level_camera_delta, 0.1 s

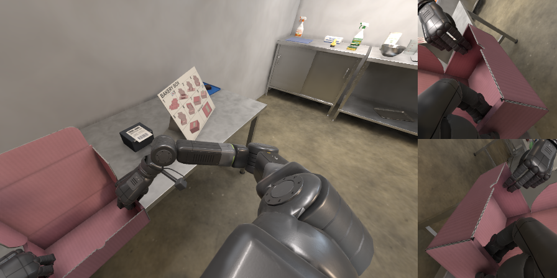R -231 516 279, -29 94 18, -64 -5 -77, 4, tips 15 36 124, 23 55 125, 6 56 125, -10 43 56, -22 42 50. L -390 515 87, -23 94 26, -65 5 -76, 4, tips 15 -38 124, 24 -57 125, 7 -57 126, -10 -43 56, -22 -42 51. Base. Head -50 40. Camera 1410, 1 66 76, 100 -2 0

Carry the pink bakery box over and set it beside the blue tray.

R499500499500500500496t503524490i498488495m499490494r500500500l500500500 L499500500500500500496t503475489i497512495m499512494r500500500l500500500 B498495501 E501500
